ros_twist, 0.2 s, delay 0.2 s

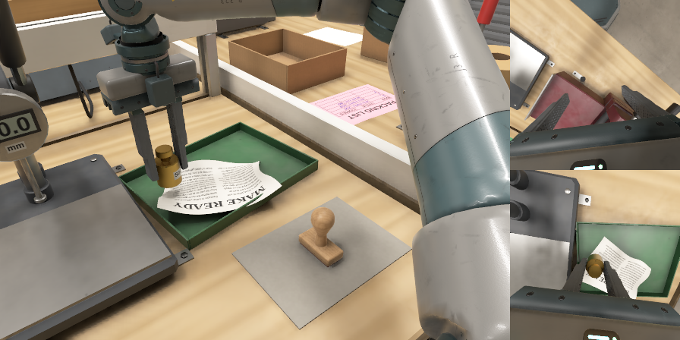R 453 -599 67, 0 1 -100, -69 -72 0, 41. L 678 -80 245, 0 0 -100, 0 100 0, 128. Camera 213 -121 409, 16 -81 -57, -98 -17 -3

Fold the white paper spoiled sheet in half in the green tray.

right_twist: {linear: {x: -0.071, y: -0.196, z: 0.015}, angular: {x: 0.00, y: 0.00, z: 0.00}}
right_gripper: {position: 0.025}
left_twist: {linear: {x: -0.001, y: -0.001, z: -0.001}, angular: {x: 0.00, y: 0.00, z: 0.00}}
left_gripper: {position: 0.128}
